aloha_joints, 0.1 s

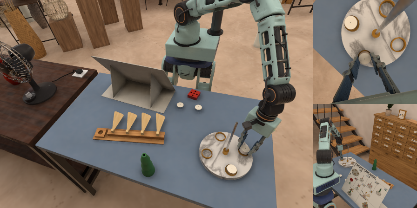R joints -57 59 -21 81 15 40 63, 489 377 59, 14 -8 -99, -48 -88 0, 36. Torso joints 430. Base. Camera 967 216 771, -62 -30 -73, -35 93 -9
[-0.997, 1.032, -0.374, 1.415, 0.259, 0.703, 1.108, 0.26, 0.430, 0.000, 0.000, 0.000]

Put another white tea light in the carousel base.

[-0.981, 1.033, -0.358, 1.411, 0.268, 0.706, 1.094, 0.19, 0.430, 0.000, 0.000, 0.000]
